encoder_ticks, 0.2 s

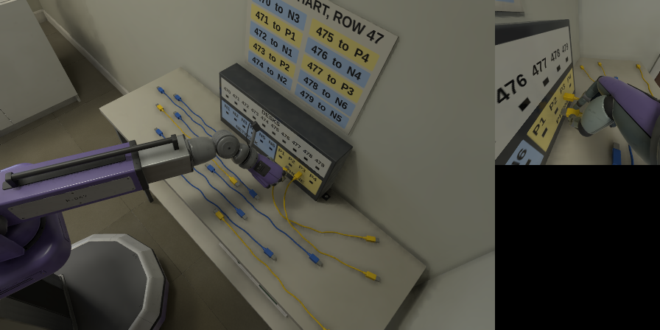R joints 10 89 100 -32 -45 97, 779 -189 85, 63 12 -77, 18 -98 0, 0, tips 15 35 121, 16 59 122, 7 32 70, -8 28 65, -17 31 56. Torso joints 542. Base. Camera 379 -552 873, 33 46 -82, 85 -52 5
2167,3058,100,1679,1536,3151,0,15,35,121,16,59,122,7,32,70,-8,28,65,-17,31,56,542,0,0,2048

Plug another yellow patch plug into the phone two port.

2166,3057,101,1677,1538,3154,1,18,55,113,19,41,116,7,32,70,-8,29,63,-16,31,57,542,0,0,2048
